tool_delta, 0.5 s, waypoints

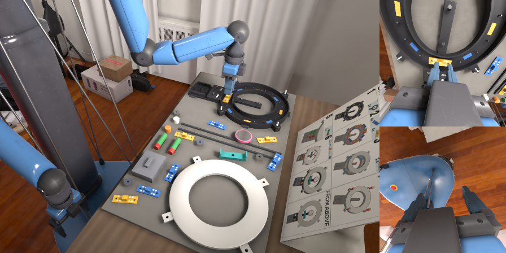R -370 839 416, 0 100 0, -47 0 -88, 94. L 167 571 817, 1 100 0, -40 1 -92, 20. Base. Camera 1393, 2 69 73, 100 -3 0

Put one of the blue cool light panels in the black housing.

R500500500 L623638492509498515503 B500500500
